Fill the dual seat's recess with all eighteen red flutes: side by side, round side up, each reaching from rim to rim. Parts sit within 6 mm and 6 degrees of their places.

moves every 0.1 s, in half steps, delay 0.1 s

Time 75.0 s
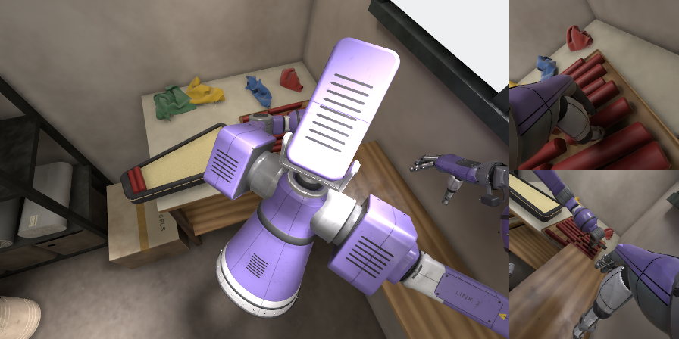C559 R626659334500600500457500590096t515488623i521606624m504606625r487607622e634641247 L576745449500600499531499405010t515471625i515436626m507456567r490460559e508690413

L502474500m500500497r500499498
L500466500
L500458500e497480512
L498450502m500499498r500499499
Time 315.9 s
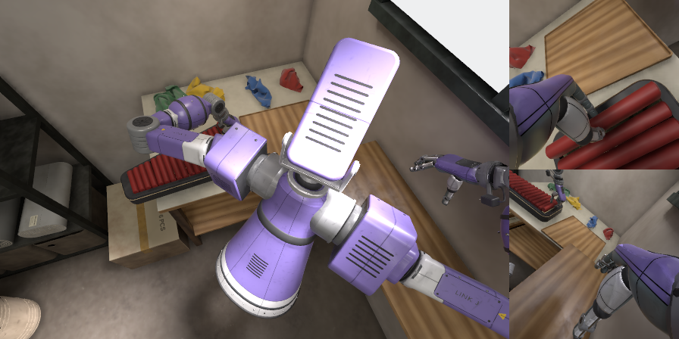C559 R626659334500600500457500590096t515488623i521606624m504606625r487607622e634641247 L474729429473595485416470455011t515472624i515437626m506455563r490456556e419653374

L498500502
L498502502
L498504502498502500500
L498506500
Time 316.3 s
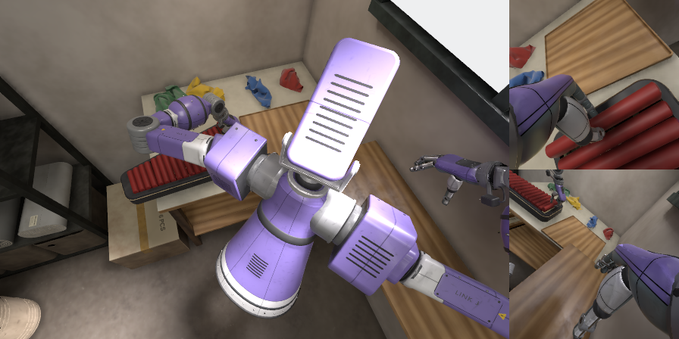C559 R626659334500600500457500590096t515488623i521606624m504606625r487607622e634641247 L474729429473595485416470455011t515472624i515437626m506455563r490456555e419653375

L498506500
L500506500
L500506500
hold
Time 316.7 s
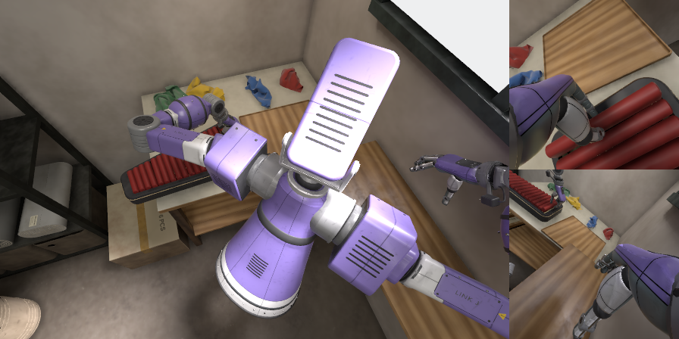C559 R626659334500600500457500590096t515488623i521606624m504606625r487607622e634641247 L474730429473595485416469456011t515472624i515437626m506455563r490456555e419653375

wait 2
Lt500496499i501505499
Lt500501500i500501500
Li500499500
Lt500501500i500498500
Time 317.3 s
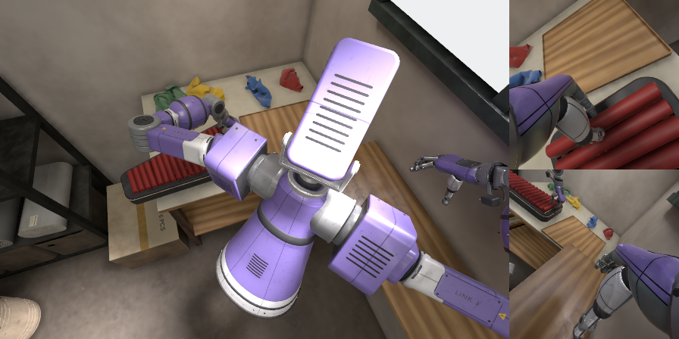C559 R626659334500600500457500590096t515488623i521606624m504606625r487607622e634641247 L474731429473595485416469456012t515473624i515436626m506455563r490456555e420653375

Lt500502500i500498500
Lt500504500i499494500m500500502r500501502
Lt501502500i500496499m500503504r500503506
Lt501500500m500501505r500503506
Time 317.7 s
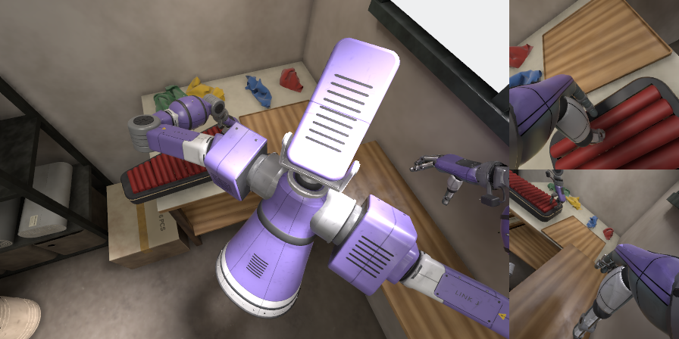C559 R626659334500600500457500590096t515488623i521606624m504606625r487607622e634641247 L474731429473595485416469456018t515476624i515432626m506455564r490457557e419653375

L500498500t500499500m500501508r500502506
L500494500t500499500r500501505
L500488500m500500502r500500504
L502476502m500500502
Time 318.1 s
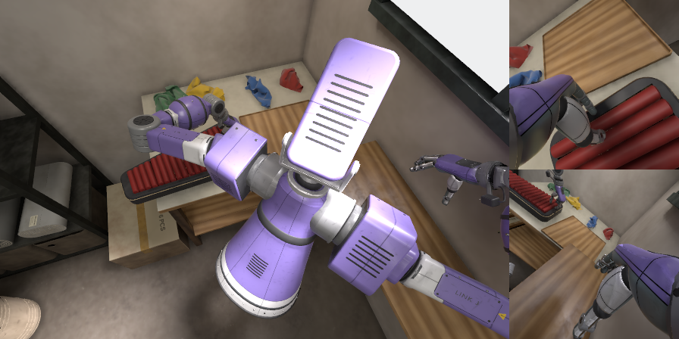C559 R626659334500600500457500590096t515488623i521606624m504606625r487607622e634641247 L474730429473595485416469456017t515476624i515431625m506457571r490460564e419653375

L502468502m500500502
L502462502
L502460502m500499502e498506494
L504460502
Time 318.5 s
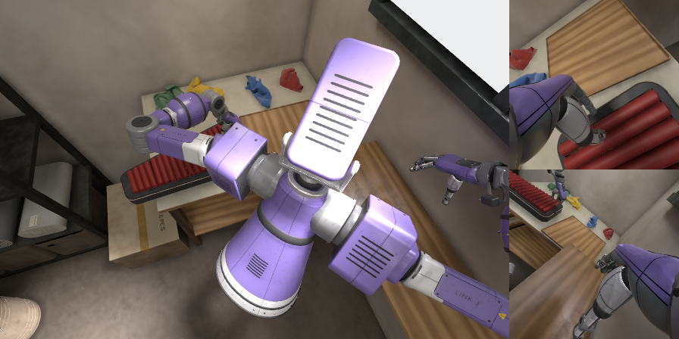C559 R626659334500600500457500590096t515488623i521606624m504606625r487607622e634641247 L474724430473595485416470456017t515475624i515431625m506457573r490460566e419653374

L504464502
L502474500
L502482500
hold
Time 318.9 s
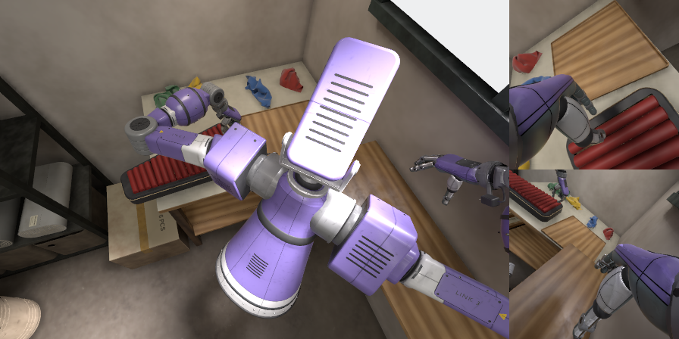C559 R626659334500600500457500590096t515488623i521606624m504606625r487607622e634641247 L474716430473595485416469456017t515475624i515431625m506456574r490460566e419653373

hold
hold
L506496500t500507500i500494500
L514492501t500512500i500488500
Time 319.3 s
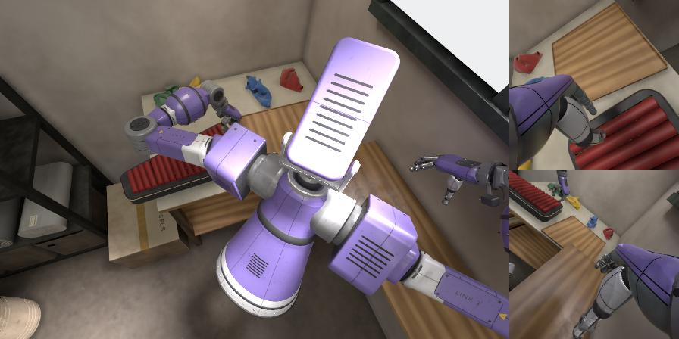C559 R626659334500600500457500590096t515488623i521606624m504606625r487607622e634641247 L475716430473595485416469456019t515477624i515429625m506456574r490460566e419653373

L524484503502500498500t500517500i500484500
L532478504t500518500i500483500
L542468504502500498500t500518500i500483500
L548466505500500498500t500518499i500483499
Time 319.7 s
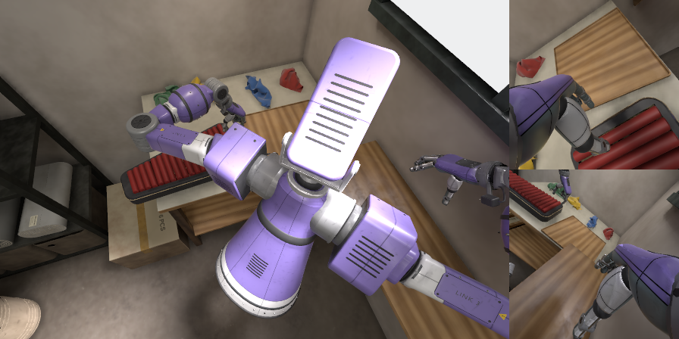C559 R626659334500600500457500590096t515488623i521606624m504606625r487607622e634641247 L481711431474596486415471455051t515498625i515408626m506456574r490460566e420652377

L550462507500500496500t500514498i500486498
L548462507502500496500t500508499
L548464507
L550466507502500498500
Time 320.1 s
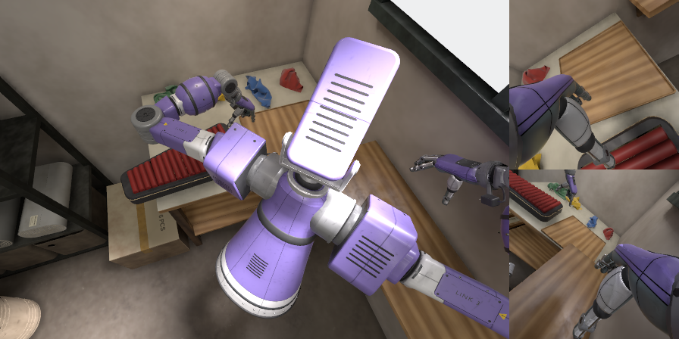C559 R626659334500600500457500590096t515488623i521606624m504606625r487607622e634641247 L492703432476596487415473455072t515512623i515394624m506456574r490460566e423651384

L550468507
L550468503502500496500
L544470502
L536472504
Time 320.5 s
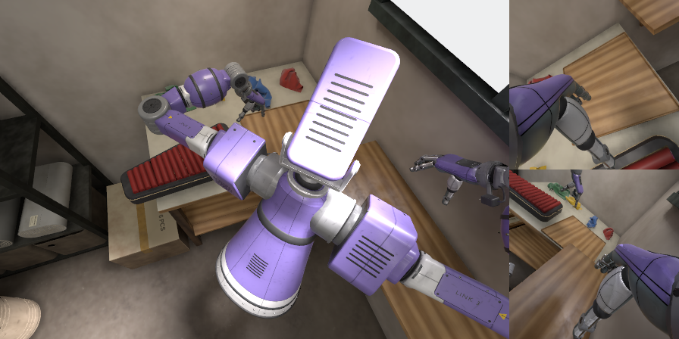C559 R626659334500600500457500590096t515488623i521606624m504606625r487607622e634641247 L501698433478597488415475455072t515512623i515394623m506456574r490460566e426650390

L524478505500498498500
L514488505
L506494502
hold
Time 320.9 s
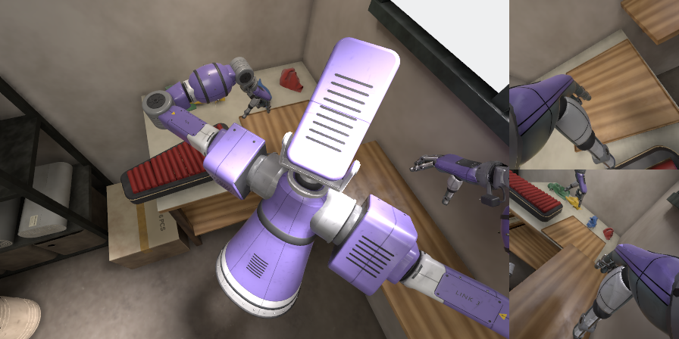C559 R626659334500600500457500590096t515488623i521606624m504606625r487607622e634641247 L505694434479597488415476454072t515512623i515394623m506456574r490460566e429648395

hold
L500500500
hold
hold
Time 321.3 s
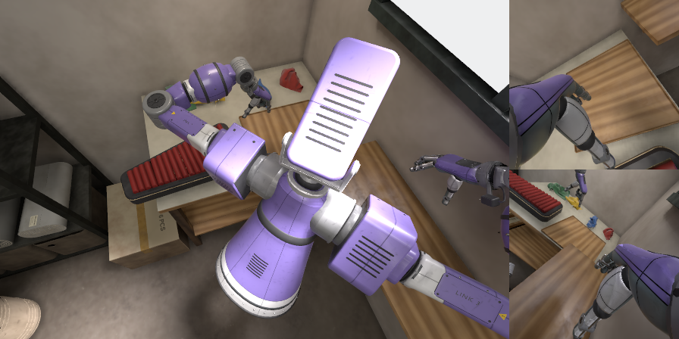C559 R626659334500600500457500590096t515488623i521606624m504606625r487607622e634641247 L505694434479597488415476454072t515512623i515394623m506456574r490460566e429648395

hold
hold
hold
hold
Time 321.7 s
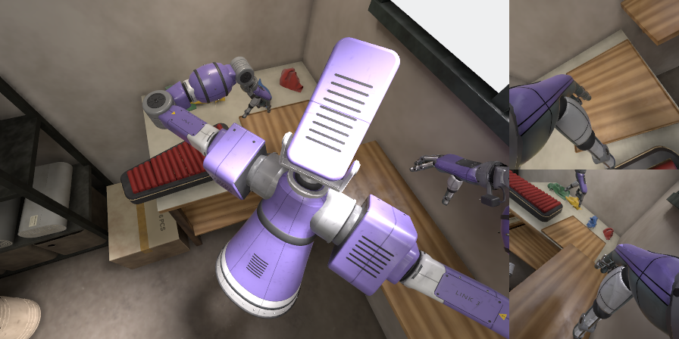C559 R626659334500600500457500590096t515488623i521606624m504606625r487607622e634641247 L505694434479597488415476454072t515512623i515394623m506456574r490460566e429648395

done
